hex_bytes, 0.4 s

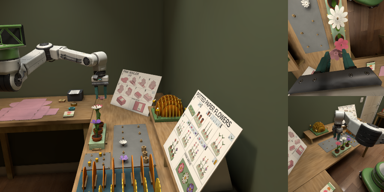R -258 439 1461, 0 100 1, -100 0 -9, 39. Base. Camera 1445, 0 29 96, 100 1 0

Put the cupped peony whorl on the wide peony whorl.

7DA869890800800800972800800800
